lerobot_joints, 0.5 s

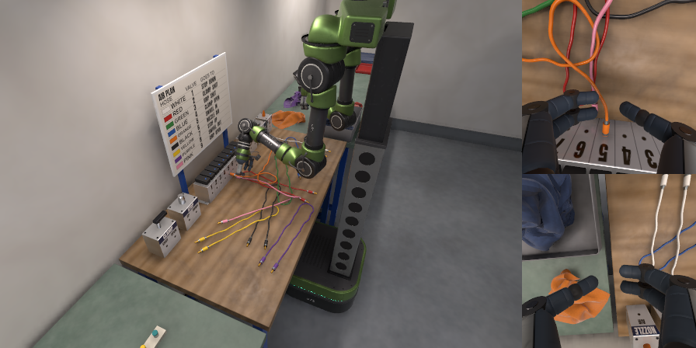R joints 28 -12 133 -38 -101 -134, 300 -421 173, -10 0 -99, 0 100 0, 26, tips 0 -22 130, 12 21 131, -12 21 131. L joints -15 -5 110 -38 -111 -87, 416 186 77, 0 -6 -100, 0 100 -6, 26, tips 0 22 130, 12 -21 131, -12 -21 130. Torso joints 707. Base. Camera -145 1180 969, 34 -71 -62, -91 -41 -3
{"right_j1.pos": 28.5, "right_j2.pos": -11.8, "right_j3.pos": 132.5, "right_j4.pos": -37.5, "right_j5.pos": -100.7, "right_j6.pos": -134.4, "right_grip.pos": 21, "right_thumb_x.pos": 0.0, "right_thumb_y.pos": -22.2, "right_thumb_z.pos": 129.6, "right_index_x.pos": 11.5, "right_index_y.pos": 21.2, "right_index_z.pos": 131.1, "right_middle_x.pos": -11.5, "right_middle_y.pos": 21.2, "right_middle_z.pos": 131.1, "left_j1.pos": -15.2, "left_j2.pos": -4.8, "left_j3.pos": 110.0, "left_j4.pos": -37.8, "left_j5.pos": -111.0, "left_j6.pos": -86.8, "left_grip.pos": 21, "left_thumb_x.pos": 0.0, "left_thumb_y.pos": 22.0, "left_thumb_z.pos": 129.7, "left_index_x.pos": 11.5, "left_index_y.pos": -21.1, "left_index_z.pos": 130.8, "left_middle_x.pos": -11.5, "left_middle_y.pos": -21.4, "left_middle_z.pos": 130.5, "t1.pos": 706.8, "forward.pos": 0.0, "left.pos": 0.0, "turn_left.pos": 0.0}

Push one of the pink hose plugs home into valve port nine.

{"right_j1.pos": 28.5, "right_j2.pos": -11.8, "right_j3.pos": 132.5, "right_j4.pos": -37.5, "right_j5.pos": -100.7, "right_j6.pos": -134.4, "right_grip.pos": 21, "right_thumb_x.pos": 0.0, "right_thumb_y.pos": -22.3, "right_thumb_z.pos": 129.8, "right_index_x.pos": 11.5, "right_index_y.pos": 21.8, "right_index_z.pos": 131.2, "right_middle_x.pos": -11.5, "right_middle_y.pos": 21.9, "right_middle_z.pos": 131.2, "left_j1.pos": -16.9, "left_j2.pos": -2.9, "left_j3.pos": 107.8, "left_j4.pos": -38.8, "left_j5.pos": -112.1, "left_j6.pos": -85.8, "left_grip.pos": 31, "left_thumb_x.pos": 0.0, "left_thumb_y.pos": 29.0, "left_thumb_z.pos": 129.7, "left_index_x.pos": 11.5, "left_index_y.pos": -28.1, "left_index_z.pos": 130.8, "left_middle_x.pos": -11.5, "left_middle_y.pos": -28.4, "left_middle_z.pos": 130.5, "t1.pos": 706.7, "forward.pos": 0.1, "left.pos": 0.1, "turn_left.pos": 0.0}
